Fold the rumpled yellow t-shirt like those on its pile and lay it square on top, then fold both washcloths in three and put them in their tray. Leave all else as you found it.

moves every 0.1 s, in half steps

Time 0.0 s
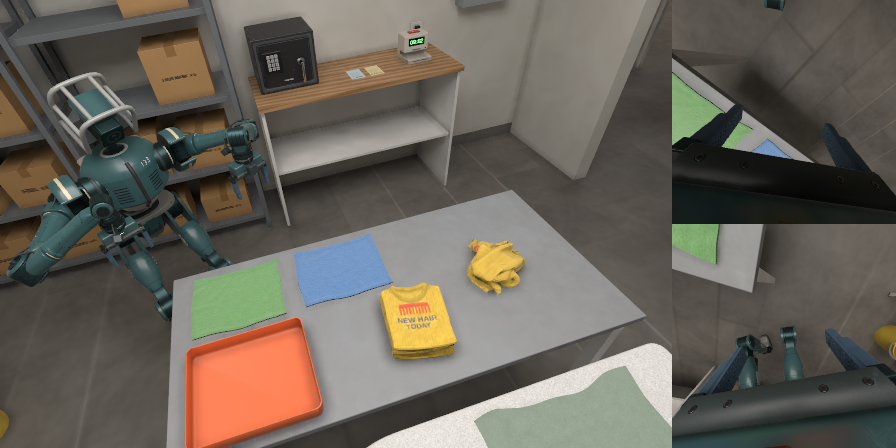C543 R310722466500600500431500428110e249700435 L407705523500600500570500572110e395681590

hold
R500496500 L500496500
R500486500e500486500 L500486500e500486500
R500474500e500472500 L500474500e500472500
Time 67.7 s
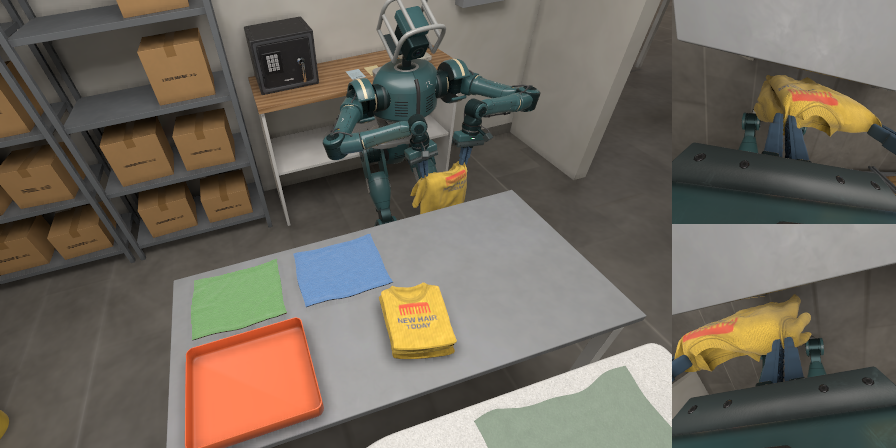C543 R566724552516599496406514469004e484686557 L605722564489599488404486474006e672682612

hold
hold
hold
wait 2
B501500500
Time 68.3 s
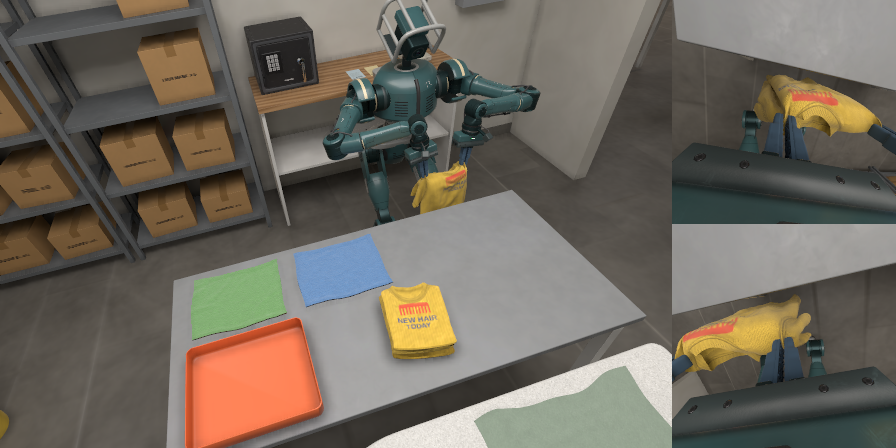C543 R566724552516599496406514469004e484686557 L605722564489599488404486474006e672682612

B507499500
B518498500
R500502498 B531498499
B542497499
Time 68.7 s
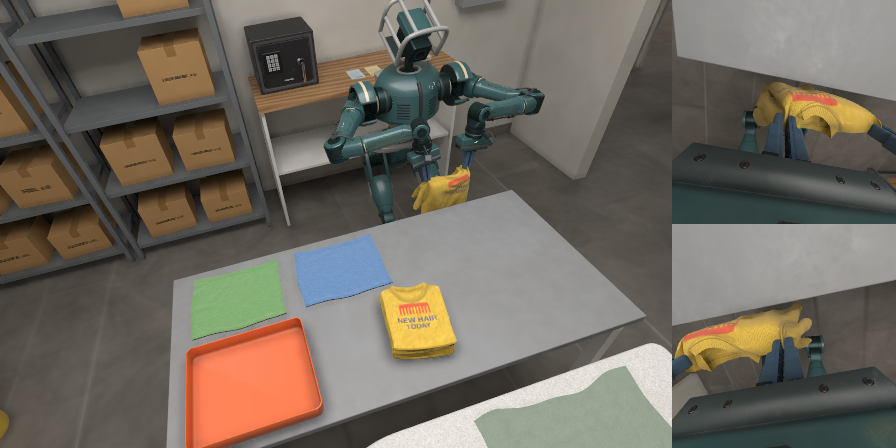C543 R567724545516599496406514469004e485686550 L606721557489599487404486475006e674682604

B552495499
B558494499
B561495499
B560495499
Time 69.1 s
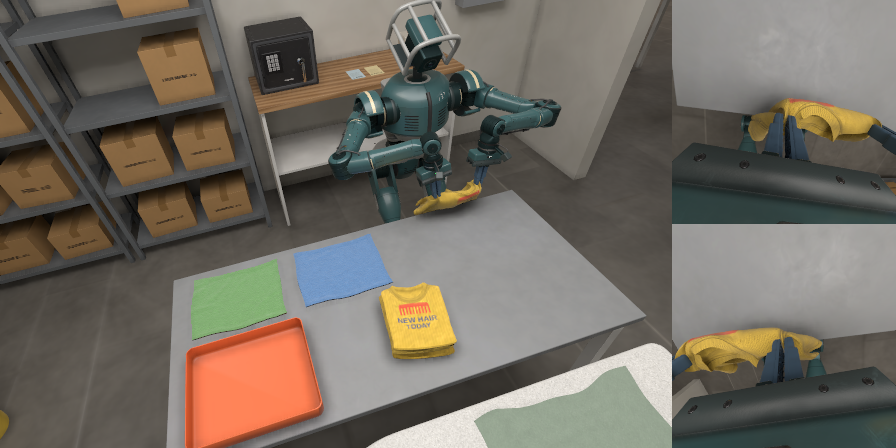C543 R573724517516599496406514470004e490686526 L612722529489599488404486475006e679682579

B556495499
B549496499
B540497500
B529497500
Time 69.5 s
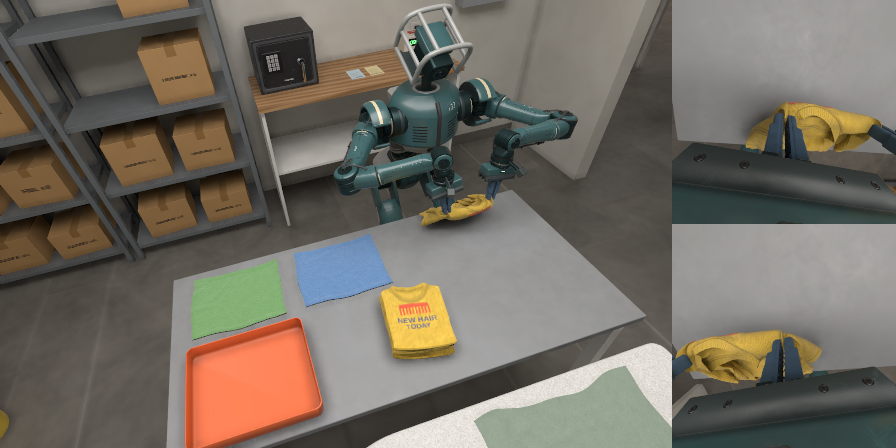C543 R577724497516599496406514470004e494686504 L616722508489599488404486475006e683682557

B516498500
hold
hold
B500500500
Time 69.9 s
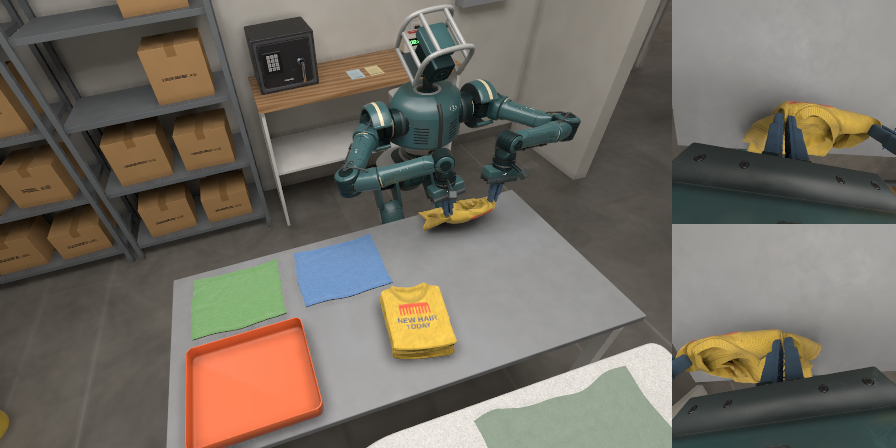C543 R577724495516599496406514470004e495686500 L616722506489599488404486475006e684682553

B503500500
B504500500
B505500500
B506499499
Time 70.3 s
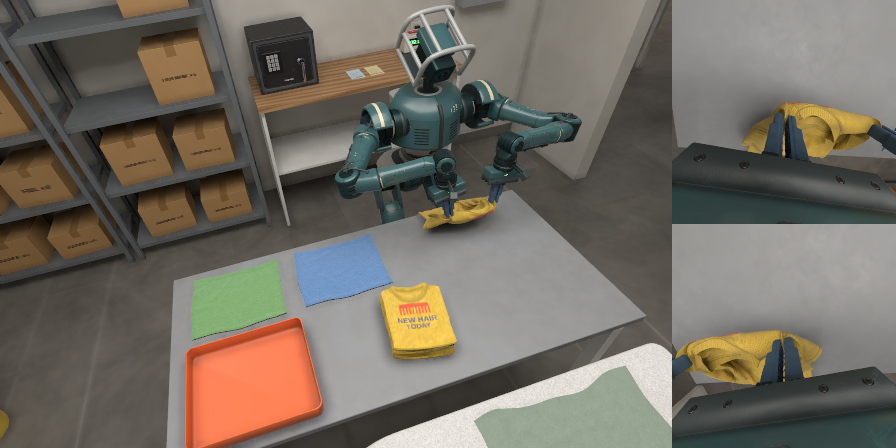C543 R578724493516599496406514470004e495686498 L617722505489599488404486475006e684682552

B507499499
B507499500
B507500500
B508500500
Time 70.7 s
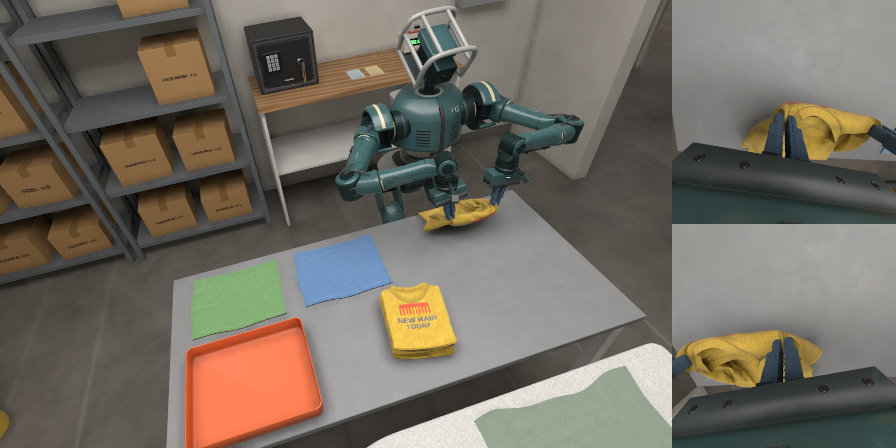C543 R578724490516599496406514470004e496686496 L617722501489599488404486475006e685682549

B509499500
B509499500
B509499500
B510499500
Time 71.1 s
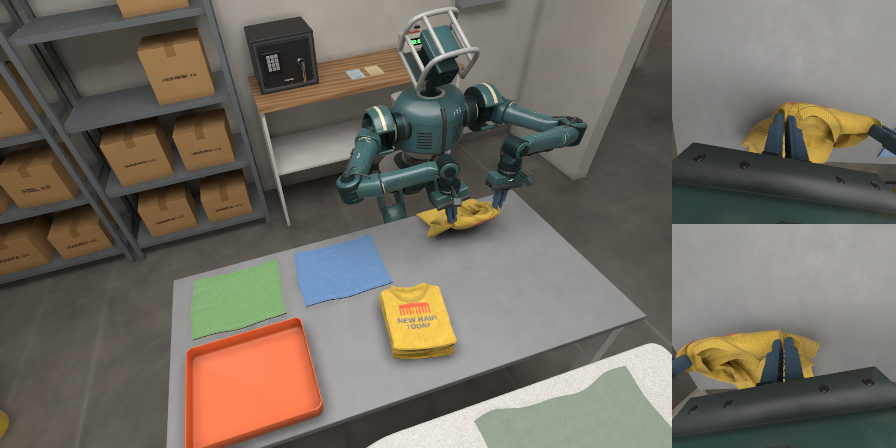C543 R579724486516599496406514470004e496686492 L618722497489599488404486475006e686682545

B510499500
B510499500
B510499500
B511499500
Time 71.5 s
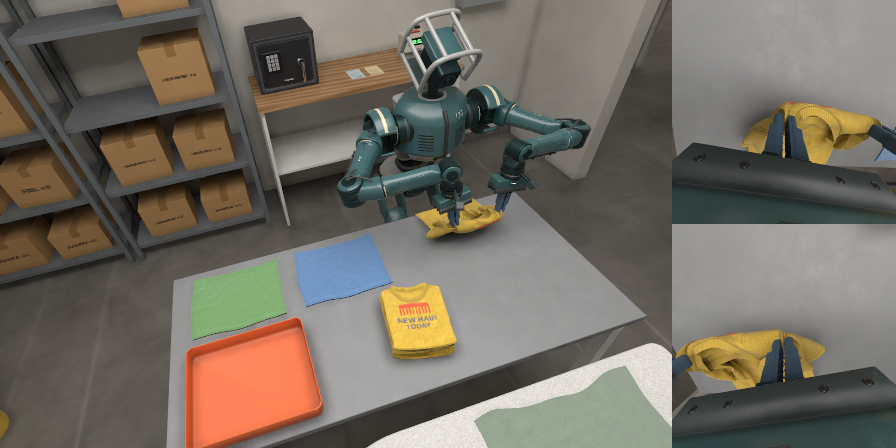C543 R580724481516599496406514470004e497686487 L619722493489599488404486475006e687682540

B511499499
B510499499
B510500500
B510500500
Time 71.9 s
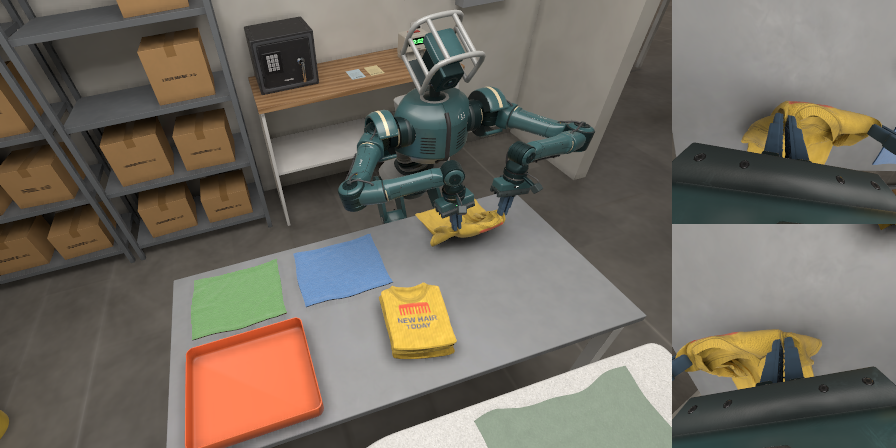C543 R581724477516599496406514470004e498686483 L620722488489599488404486475006e688682535

B510499500
B509499500
B508499500
B508499500
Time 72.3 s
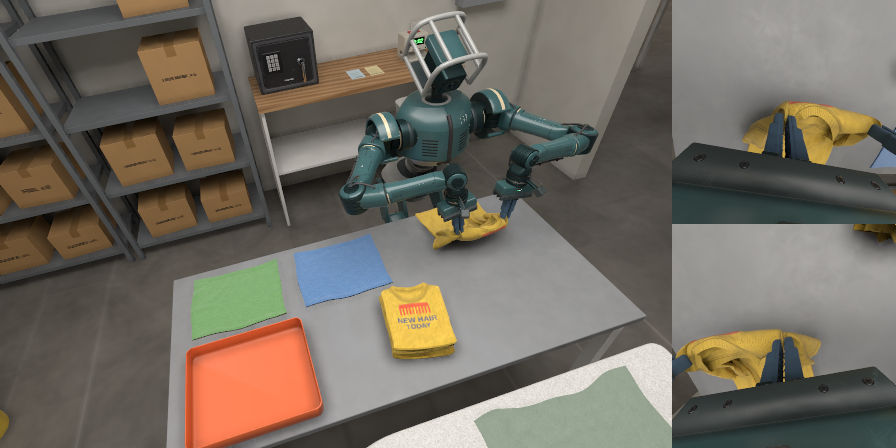C543 R581724473516599496406514470004e499686479 L620722484489599488404486475006e688682531

B507499500
B507500500
B506500500
B505499500
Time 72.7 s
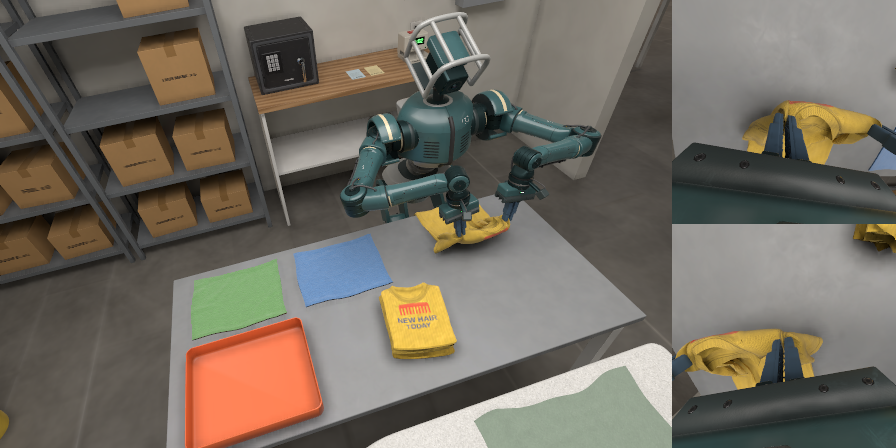C543 R582724470516599496406514470004e500686476 L621722481489599488404486475006e689682528

B504499500
B504500500
hold
B501500500
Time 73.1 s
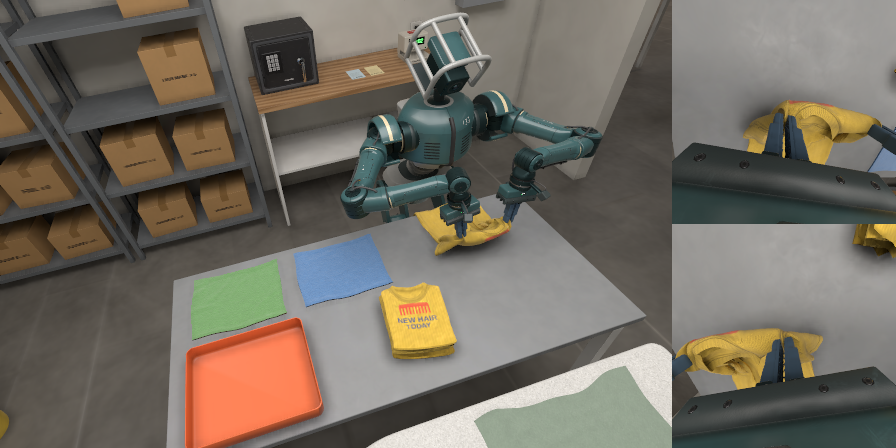C543 R582724469516599496406514470004e500686474 L621722480489599488404486475006e689682527

hold
hold
hold
hold
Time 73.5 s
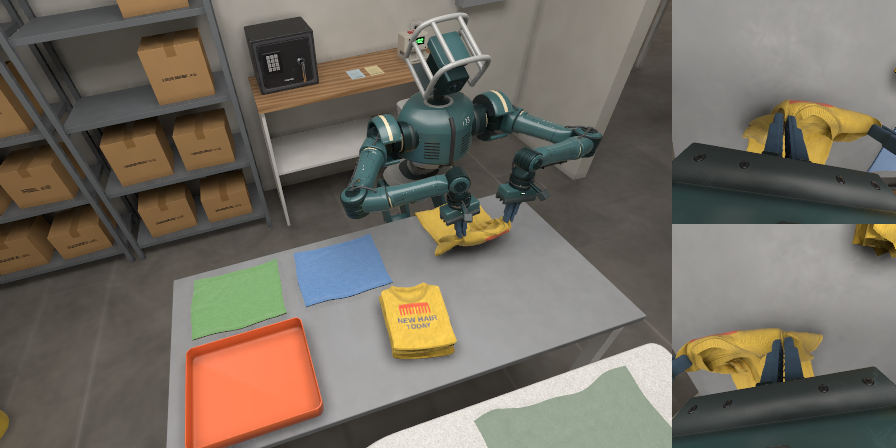C543 R582724469516599496406514470004e500686474 L621722480489599488404486475006e689682527

hold
hold
hold
hold
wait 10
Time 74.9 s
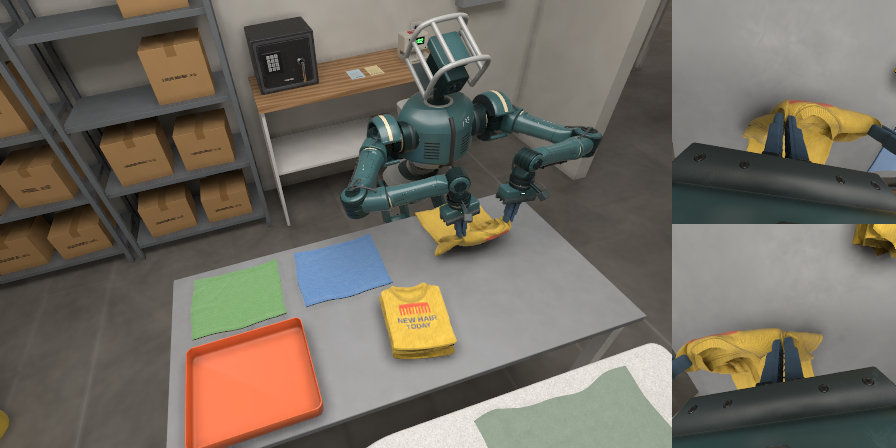C543 R582724469516599496406514470004e500686474 L621722480489599488404486475006e689682527

R503504497502500500500 L503504495502500500500
R506508492502500501500 L506508492502500501500
R507510488505500503500 L508512490504500501500
R509512488504500501500 L509512488504500501500
